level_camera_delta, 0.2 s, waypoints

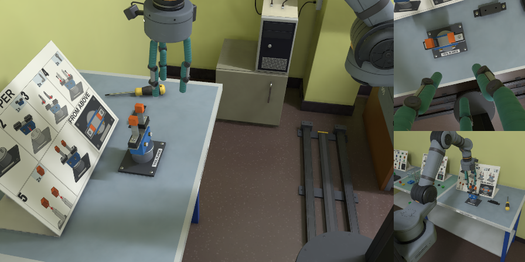R -74 491 720, -8 100 4, -31 -6 95, 60. Base. Camera 733, 0 67 75, 100 1 0

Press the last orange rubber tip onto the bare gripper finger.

done
